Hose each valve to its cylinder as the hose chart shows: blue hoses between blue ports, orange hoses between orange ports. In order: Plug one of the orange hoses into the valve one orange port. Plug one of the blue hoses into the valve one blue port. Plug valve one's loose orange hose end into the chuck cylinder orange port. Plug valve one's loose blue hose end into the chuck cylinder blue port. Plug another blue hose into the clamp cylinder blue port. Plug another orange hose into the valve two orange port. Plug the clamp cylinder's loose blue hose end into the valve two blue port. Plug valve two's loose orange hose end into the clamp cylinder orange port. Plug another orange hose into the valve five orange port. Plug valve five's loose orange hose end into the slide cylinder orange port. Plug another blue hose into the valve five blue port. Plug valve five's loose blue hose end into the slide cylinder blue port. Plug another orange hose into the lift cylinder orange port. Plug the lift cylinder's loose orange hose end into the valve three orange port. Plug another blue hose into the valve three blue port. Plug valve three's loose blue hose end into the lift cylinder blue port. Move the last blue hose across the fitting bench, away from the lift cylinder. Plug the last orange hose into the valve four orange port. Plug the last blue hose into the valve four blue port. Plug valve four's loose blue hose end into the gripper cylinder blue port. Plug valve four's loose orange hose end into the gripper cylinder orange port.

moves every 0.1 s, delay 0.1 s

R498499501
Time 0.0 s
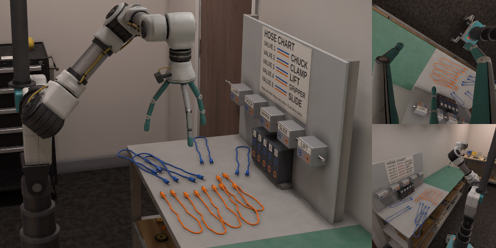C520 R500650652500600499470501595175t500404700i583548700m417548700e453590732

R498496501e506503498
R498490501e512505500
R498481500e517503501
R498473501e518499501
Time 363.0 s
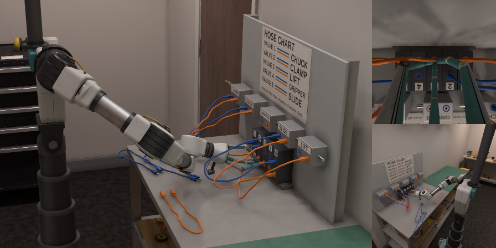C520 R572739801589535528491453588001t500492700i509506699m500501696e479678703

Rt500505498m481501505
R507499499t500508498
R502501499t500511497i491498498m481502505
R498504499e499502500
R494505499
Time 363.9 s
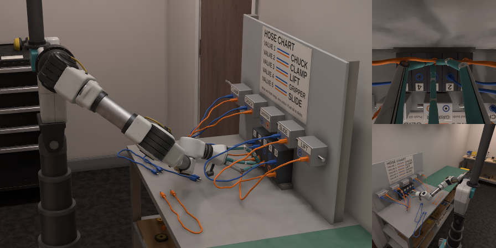C520 R572741800590534527491453588005t500493700i506508700m492504700e479679703

Rt500504499i494497498m504499498
Rt500505499i494497498m506499497
hold
hold
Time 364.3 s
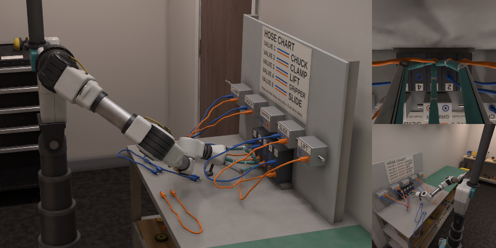C520 R571741800590534527492453588004t500492700i503509699m493504700e479679703

Rt500501499i508505500m502499500
Rt500502499m504498500
Rt500503498i509505500m505497499
Rt500504498i510505500m507497498
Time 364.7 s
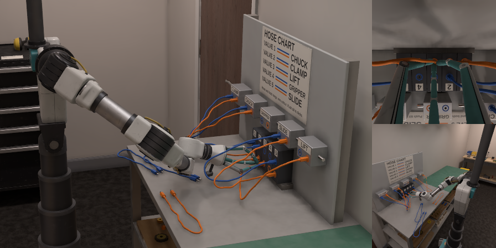C520 R571741800590534527492453588008t500492700i508512699m493504700e479679703

Rt500505498m509496497
Rt500506498m510496495
Rm511495495
hold
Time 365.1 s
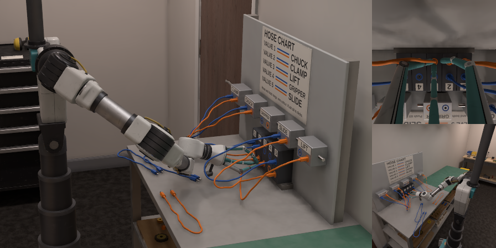C520 R571741800590534527492453588014t500493699i517517699m493504700e479679703

hold
R497499500
R496498499
R493492497
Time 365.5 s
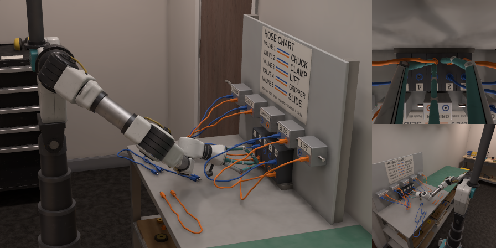C520 R571741800590534527492453588012t500494699i518518699m495504699e479679703

R491486496t500499501m499500501
R485477495500503503500i503498501
R480473494499505508500i504497500
R474471492497506516500i504497500e508475485
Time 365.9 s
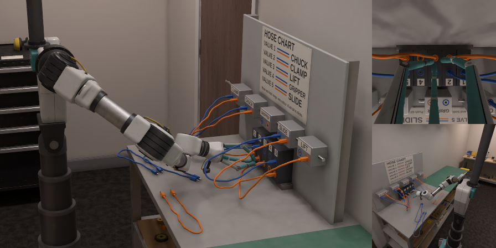C520 R567736798590536526494453588013t500493700i519516700m495504700e478678700

R468472491495505523500e511467485
R464474491492501529500e513459485
R461478493489497533500e514455487
R460481494488494534500e515453493
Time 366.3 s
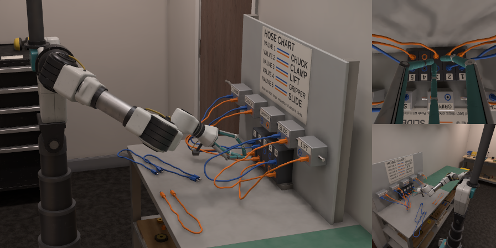C520 R556729795578560519509459591014t500493700i522514700m495504700e481668695

R458484496488493535500i501500500
R456487499490497533500
R455488503492502531500
R455491506495512525500
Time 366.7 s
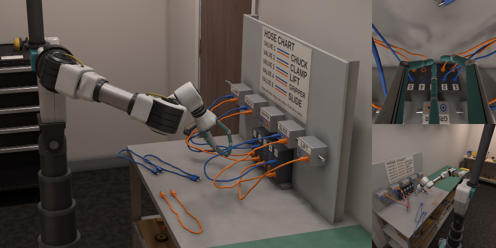C520 R540726793547587514517475595014t500493700i523514700m495504700e486654693

R457492507497521520500
R460495508500530514500
R464497508502535509500e505505521
R469501509503538504500e504509521
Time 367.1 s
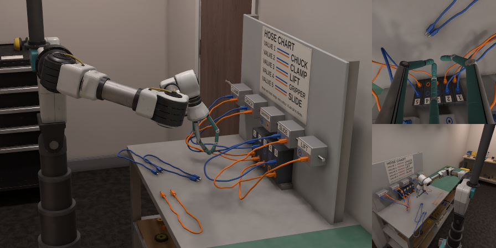C520 R525725794529596503545483588014t500493700i523514700m495504700e489651701

R473504509503538500500
R477507508503539498500
R480509508502539498500
R482513507502539497500
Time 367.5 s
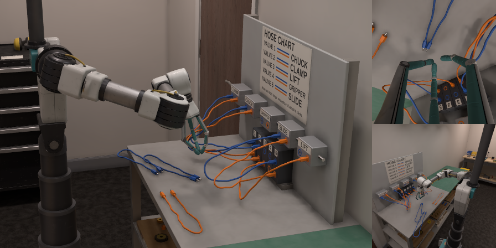C520 R516727796527596494579481558014t500493700i523514700m495504700e491655708

R485516507502539497500
R487518507502539496500e496521521
R489519506503538496500e498512520
R491521506503538497500e500505518
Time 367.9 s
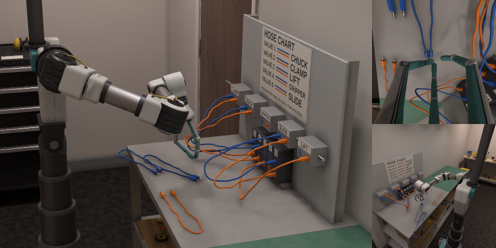C520 R511732798526595484596477516014t500493700i523514700m495504700e490663717

R493522504503536498500
R495518503503530499500
R497514501503521500500
R499507501503511501500
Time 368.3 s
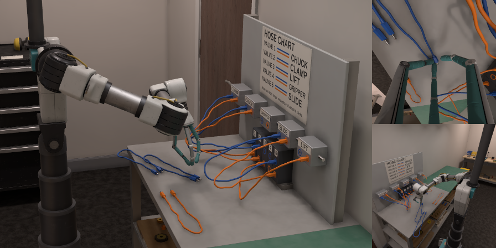C520 R509740799520596478594475476014t500493700i523514700m495504700e489666723

R499503500502505501500
hold
hold
hold
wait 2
